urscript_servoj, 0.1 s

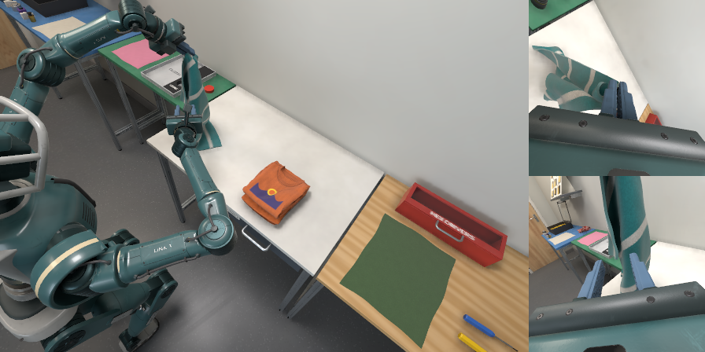R joints 100 37 -91 105 -141 22 61, 567 28 1064, 64 75 -13, 76 -65 0, 40. L joints 131 10 -105 45 -77 71 81, 663 90 1210, 72 -12 -69, 45 -67 59, 4. Torso joints 252. Base. Camera 128 -620 1690, 51 33 -80, 64 -77 9
servoj([1.7538, 0.6478, -1.5903, 1.8406, -2.4648, 0.3762, 1.0685]) # right
rq_move(162) # right
servoj([2.2808, 0.1803, -1.8269, 0.7932, -1.3375, 1.2404, 1.4098]) # left
rq_move(247) # left
set_torso([0.252])
set_base([0.000, 0.000, 0.0000])

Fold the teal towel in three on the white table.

servoj([1.7687, 0.6023, -1.6214, 1.7707, -2.4219, 0.3154, 1.0325]) # right
servoj([2.2812, 0.1825, -1.8263, 0.7963, -1.3376, 1.2377, 1.4128]) # left
rq_move(255) # left
